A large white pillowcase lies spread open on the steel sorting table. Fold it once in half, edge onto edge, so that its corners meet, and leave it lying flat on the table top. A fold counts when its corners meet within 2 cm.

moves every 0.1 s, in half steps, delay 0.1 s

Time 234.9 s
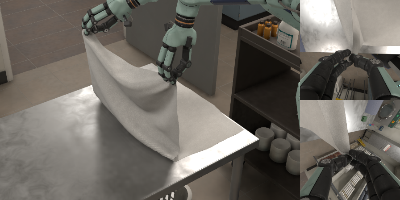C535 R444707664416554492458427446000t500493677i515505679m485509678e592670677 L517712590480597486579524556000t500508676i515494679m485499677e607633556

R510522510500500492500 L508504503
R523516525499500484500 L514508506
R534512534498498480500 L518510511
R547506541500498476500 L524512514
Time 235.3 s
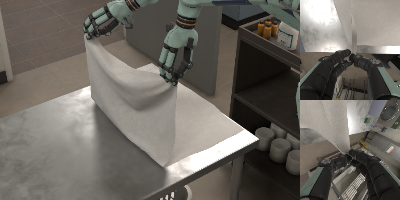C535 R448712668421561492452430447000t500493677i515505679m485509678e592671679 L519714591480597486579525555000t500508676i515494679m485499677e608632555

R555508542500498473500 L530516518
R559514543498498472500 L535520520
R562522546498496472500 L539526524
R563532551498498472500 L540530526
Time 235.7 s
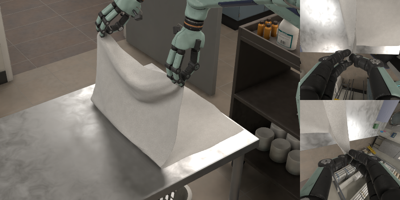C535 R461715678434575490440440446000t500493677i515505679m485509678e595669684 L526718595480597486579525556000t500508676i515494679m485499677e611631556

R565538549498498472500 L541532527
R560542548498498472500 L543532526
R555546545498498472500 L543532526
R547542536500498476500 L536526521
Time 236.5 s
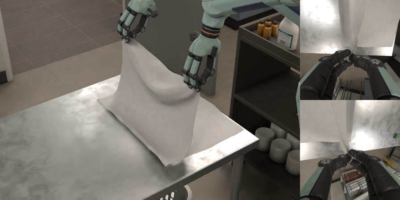C535 R479728691457589488428457446000t500493677i515505679m485509678e597670690 L539728603480597486579525556000t500508676i515494679m485499677e615629558

hold
R500500500
hold
hold
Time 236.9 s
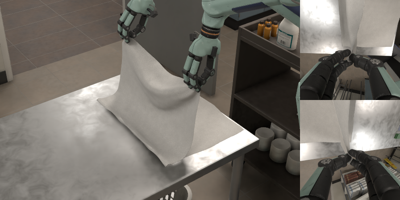C535 R479728691457590488427458446000t500493677i515505679m485509678e597670690 L539728603480597486579525556000t500508676i515494679m485499677e615629558

hold
hold
hold
hold
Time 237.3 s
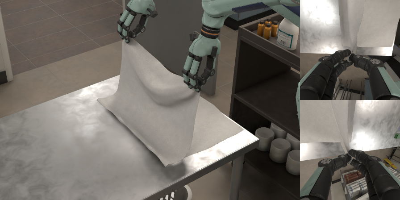C535 R479728691457590488427458446000t500493677i515505679m485509678e597670690 L539728603480597486579525556000t500508676i515494679m485499677e615629558

hold
hold
hold
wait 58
R510512507499500499500 L510512507499500501500
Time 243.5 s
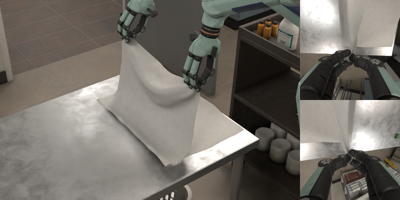C535 R479728691457590488427458446000t500493677i515505679m485509678e597670690 L539728603480597486579525556000t500508676i515494679m485499677e615629558

R521524516497500497500 L522526515498500504500
R530538527496498496500 L536542524497500506500
R537546531495498494500 L543552529495500507500
R545554534493498493500 L548560529494500508500
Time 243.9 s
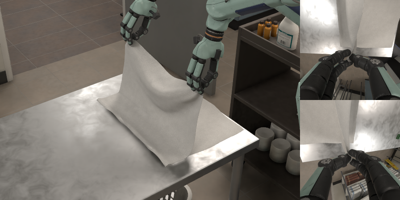C535 R483734695460590486427459446000t500493677i515505679m485509678e600669696 L544734607477596484579528555000t500508676i515494679m485499677e617629562

R550560536493498493500 L551562532494500508500
R554564537493498493500 L554564535495502507500
R552562539495498494500e532506549 L553566533497502506500
R548562540496498496500 L551564532498500504500e507514548
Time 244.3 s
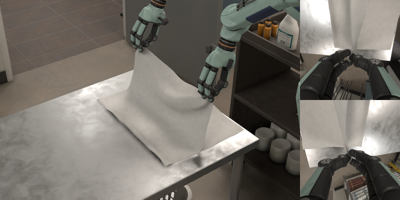C535 R493745702464591481426460447000t500493677i515505679m485509678e605669703 L554746613472594480577534554000t500508676i515494679m485499677e620630570

R544562538496500496500 L553564533498500504500
R544564536496500496500 L550566533497500503500
R544562533 L547566530497500503500
R541560533499498499500 L540562526
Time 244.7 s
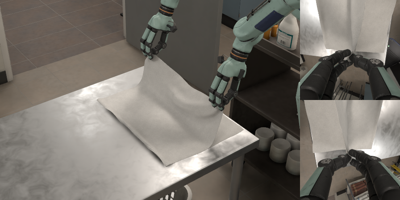C535 R503759710467592479425460447000t500493677i515505679m485509678e611672712 L564760619469593478576538553000t500508676i515494679m485499677e622634582

R536558530500498497500 L536558521
R532556525500500497500 L533554518501500501500
R530554524 L533550518
R528550521 L531548515
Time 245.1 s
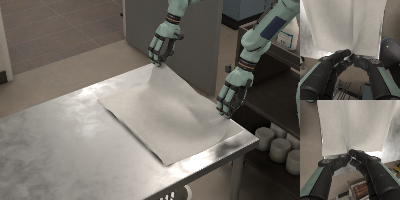C535 R510771716468592478425461447000t500493677i515505679m485509678e614675718 L572773624468592478575539553000t500508676i515494679m485499677e625640593

R525546518 L526546514
R518540511 L518542513
R515534508 L514536512
R513530505 L511530509
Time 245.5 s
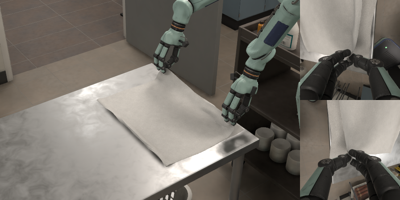C535 R516782720468592478425461447000t500493677i515505679m485509678e616678722 L578783628468592478575539553000t500508676i515494679m485499677e627645602

R510526505 L508524506
R507520505 L507518505
R504514504 L506514503
R503506503
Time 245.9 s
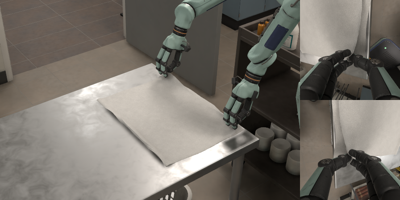C535 R518788721468592478424461447000t500493677i515505679m485509678e617680723 L580789629468592478575539553000t500508676i515494679m485499677e627649607

hold
hold
L501500499
hold
hold
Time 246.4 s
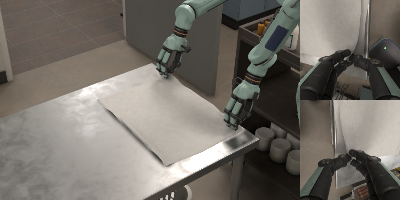C535 R518788721468592478424461447000t500493677i515505679m485509678e617680723 L580789629468592478575539553000t500508676i515493679m485499677e627649607

hold
hold
hold
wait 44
R499500499 L499496499
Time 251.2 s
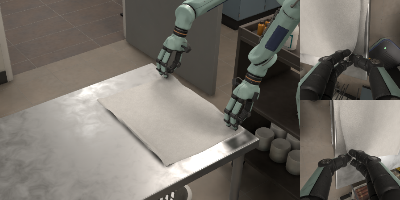C535 R518788721468592478424461447000t500493677i515505679m485509678e617680723 L580789629468592478575539553000t500508676i515493679m485499677e627649607

R497500497500500497500t500516490i500489493m500488494 L499492499t500486492i500513493m500507495
R494500497503500494500t500494497i500508498m500506498 L497492497t500506498i500494497m500488500
R493498495506500492500t500480499i500522499m500519500 L497492497t500519500i500483498m500474502
R492498494509500486500t500476500i500525500m500522500 L494492497t500525501i500480499m500476501
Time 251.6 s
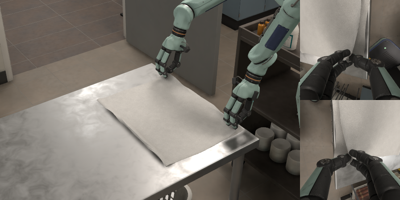C535 R517788721472594480423465446002t500488675i515512677m485514677e614680721 L580788629468592478575539553001t500513675i515489677m485490677e627648605

R489496491513500482500t500478501i500521501m500518501 L494492497t500521502i500479501m500477501
R489496491515500478500t500489501i500510501 L494494497t500510501i500488501m500489500
R490496493516500477500t500497500i500503500m500502500 L496496496t500502500
R492498494518500475500 L497498497m500499500
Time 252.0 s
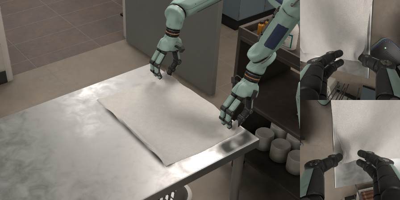C535 R516787720484598487420479444041t500467676i515531678m485531678e607681715 L579787629468592478575539553041t500533677i515470678m485470678e627647605

R492502494519500474500i500499500 L497500497t500499500
R493504495518500475500
R493504495518500478500 L497502497
R496504498513500482500
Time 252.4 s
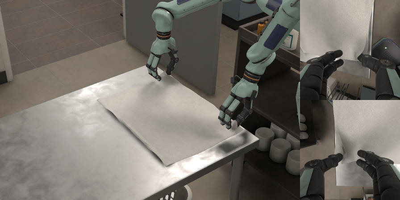C535 R514788719503600501418503443040t500468676i515530678m485531678e594687701 L578787628468592478575539553040t500532677i515469678m485469678e627647604

R499502499509500489500
R500502500
R500500500501500499500
R500500500501500499500
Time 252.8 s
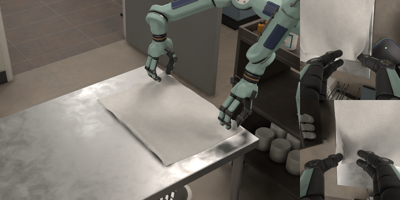C535 R514788719508600505418509443040t500468676i515530678m485531678e591690697 L578787628468592478575539553040t500532677i515469678m485469678e626647604

hold
R501502499
R503504500 L504498502
R501508501 L508498506
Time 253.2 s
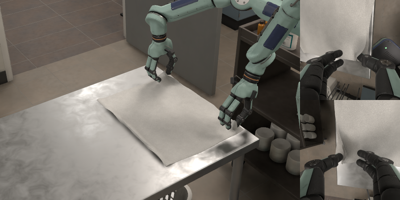C535 R514789719508600506418510443040t500468676i515530678m485531678e591690697 L578787628468592478575539553040t500532677i515469678m485469678e627647604

R503510503 L510500507
R503510503 L511500506
R501508501 L513500505e500500500
R500508500 L513500505
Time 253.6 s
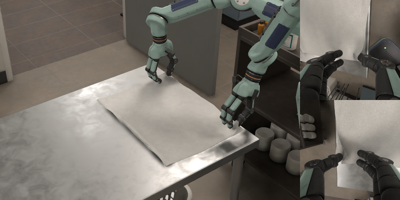C535 R515791719508600505418510443040t500468676i515530678m485530678e591691697 L581787630468592478575539553040t500532677i515469678m485469678e628647605

R500506500 L510500505
R501506501 L508500506
Rm500501501 L505500506
R501506501i500501500
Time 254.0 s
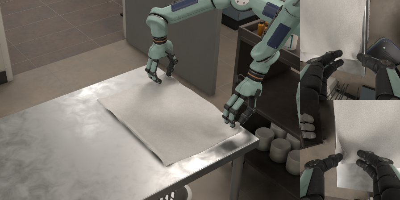C535 R515791719508600505418509443039t500468676i515530678m485530677e591691697 L582787630468592478575539553040t500532677i515469678m485469678e628647605

hold
Ri500502501
Rt500486501
Rt500482501
Rt500484500m500502501
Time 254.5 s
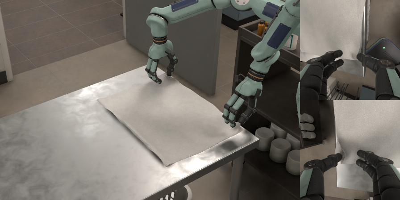C535 R515791719507600505418509443048t500459677i515530678m485529678e591691698 L583787631468592478575539553040t500532677i515469678m485469678e628647605

hold
hold
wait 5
Rt500482500
hold
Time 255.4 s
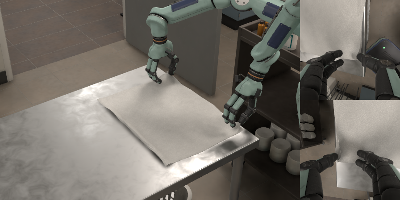C535 R515791719508600505418509443053t500453676i515529678m485528677e591691698 L583787631468592478575539553040t500532677i515469678m485469678e628647605

Rt500484500
Rt500489500
hold
hold
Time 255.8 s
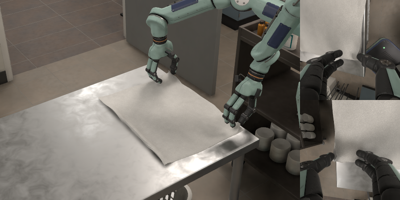C535 R515791719508600505418509443063t500441677i515527677m485526677e591691698 L583787631468592478575539553040t500532677i515469678m485469678e628647605

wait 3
R500502500 L496500496
R500498500 L492500494
R499496499 L486500491
R499494499 L485500490
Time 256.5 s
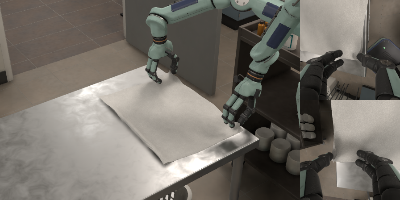C535 R514791719508600505418509443069t500438677i515529678m485529678e591691697 L581787630468592478575539553040t500532677i515469678m485469678e628647605

R500492497 L486500491
R500492497 L489500494
R499494499
Rt500499500
